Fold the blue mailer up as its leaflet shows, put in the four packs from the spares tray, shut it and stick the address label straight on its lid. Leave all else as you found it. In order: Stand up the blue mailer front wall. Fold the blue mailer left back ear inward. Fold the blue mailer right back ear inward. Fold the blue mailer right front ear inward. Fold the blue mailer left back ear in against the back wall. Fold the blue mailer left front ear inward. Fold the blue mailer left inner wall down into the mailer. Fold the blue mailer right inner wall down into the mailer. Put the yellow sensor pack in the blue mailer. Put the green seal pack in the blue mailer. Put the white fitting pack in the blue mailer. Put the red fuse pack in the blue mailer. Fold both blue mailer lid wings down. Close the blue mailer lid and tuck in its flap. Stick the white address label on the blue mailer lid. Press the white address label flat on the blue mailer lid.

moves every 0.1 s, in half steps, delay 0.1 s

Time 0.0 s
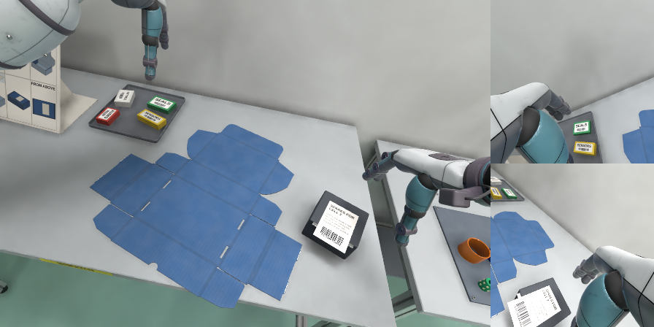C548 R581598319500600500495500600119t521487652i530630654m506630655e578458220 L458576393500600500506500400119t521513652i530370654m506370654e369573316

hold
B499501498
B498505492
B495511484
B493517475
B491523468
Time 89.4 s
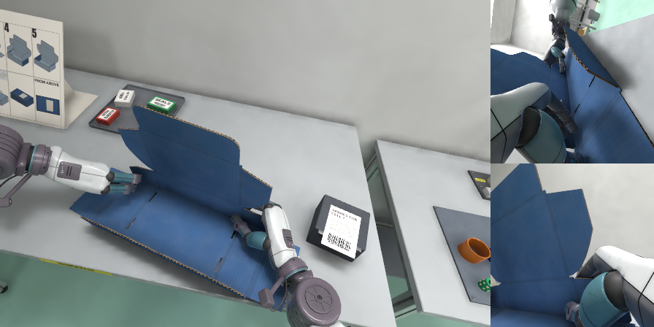C548 R512638331433553552525450583000t522553648i529574653m507568650e565608171 L438642353534575556407519531033t521469653i530415655m505415655e289603297

Ri500476491m500495499
R500500500t504522491 Lt501501501
Ri500476490
Rt504524490i500475490m500495498
hold
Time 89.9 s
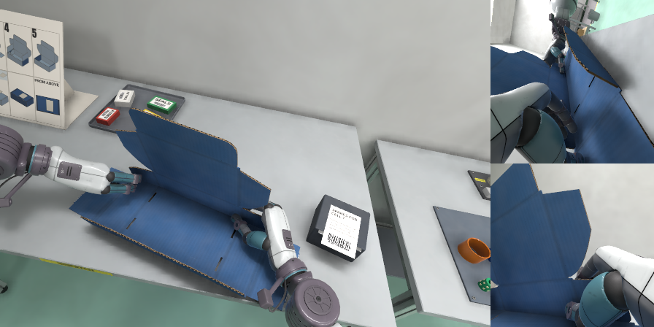C548 R513638331433553552526450583000t522553649i528573654m507567651e565608171 L438642353534575556407519531034t521469653i530415655m505415655e289603297

L496498500t501502500i500498500m500498500
Rt505525489i505475490m500494498 L474484500t501504500i500497500m500496500
L452470499t501502500i500499500m500499500
L454468499497498497500t501505500i500497500m500497500
Rt497528487i491478490 L472476500491496493500t501504500i500499500m500499500
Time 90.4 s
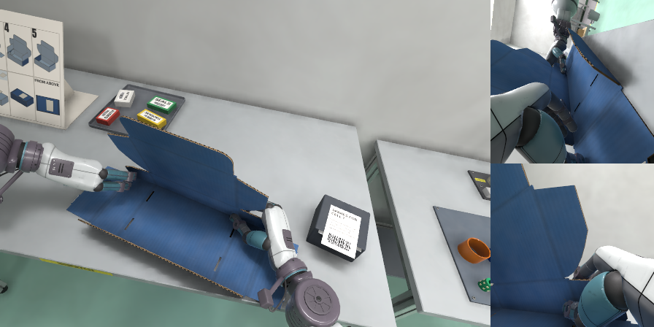C548 R513638331433553552526450583000t528551651i538570654m506565652e565609171 L433639353534575556407519531038t521471653i530413655m505412655e284598295

L487486505483494490500t500505500i500495500m500495500
L497490508476492488500t499500500i500499500m500498500
L499492509473490487500t499502500i500496500m500496500
Rt503526488i502476489m501494496 L498490507472488483500t499500500i500499500m500499500
L498490507472488483500t500504500i500495500m500496500
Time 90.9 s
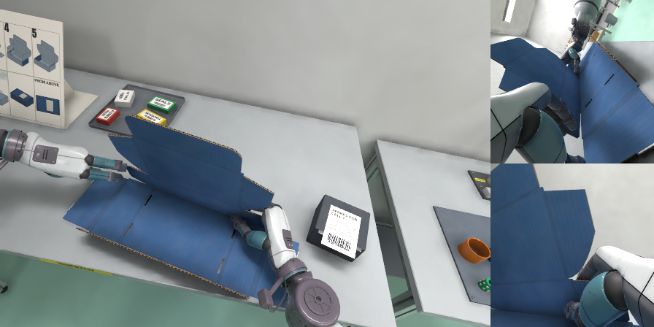C548 R513638331433553552526450583000t522552651i527571654m506566652e565609171 L429635353538580546407531521046t522476653i530409655m505409655e280593294

L497490508470488484500t500501500i500499500m500499500
L499492509469488482500t500504500i500496500m500496500
L497494510469488482500t500501500i500499500m500499500
L497494510468488480500t500504500i500496500m500496500
L497494510468486480500t500501500i500499500m500499500
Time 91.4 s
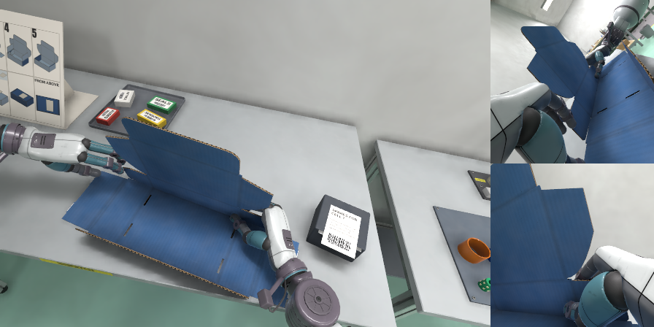C548 R512638331433553552526450583000t524552651i530571654m507566652e565609171 L429633354547584528412548500054t521479653i530405655m505404655e279594292

L497496510467486481500t500504500i500496500m500496500
L497496510467486481500t500501500i500499500m500499500
L497498510467488483500t500504500i500496500m500496500
L497500510469488482500t500501500i500499500m500499500
L499500509468486480500t500504500i500496500m500496500e500516489
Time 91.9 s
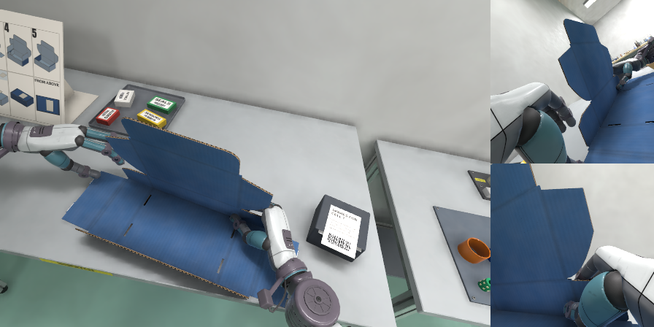C548 R512638331433553552526450583000t524552651i530571654m507566652e565609171 L429631356558581510423559474061t521482653i530401655m505401655e279597290

L497500508468486480500t500501500i500499500m501500500
L497498510469488482500t500505500i500496500m500496500
L498500507470488484500t500502500i500499500m500499500
L499500509472488483500t500504500i500496500m500496500
L497502508472488483500t501501500i500499500m500499500
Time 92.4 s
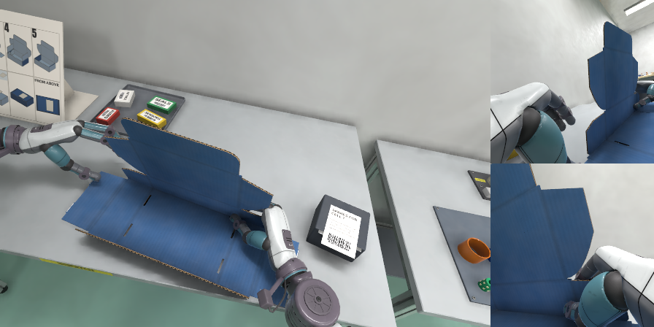C548 R512638331433553552526450583000t524552651i530571654m507566652e565609171 L429631358571570496438560449069t521487653i530397655m506397655e279602287

L497504508473488485500t501504500i500496500m500496500
L497502508475490486500t500502500i500499500m500499500
L500502506477490485500t500505500i500496500m500496500
Rt501526488 L500502504478490487500t500502500i500499500m500499500
L500502504480492488500t500504500i500496500m500495500
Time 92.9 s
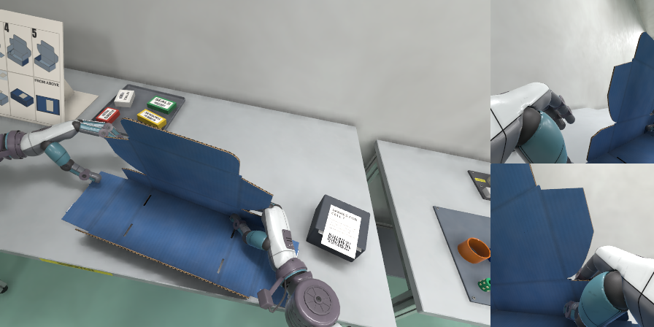C548 R512638331433553552526450583000t524552651i530571654m507566652e565609171 L428631359581558488452553430076t521491653i530394655m506394655e280608283

L498502505483492490500t500507500i500493500m500493500
L499504503489496494500t500510500i500490500m500490500
Lt500510500i500490500m500491500
hold
L500500500
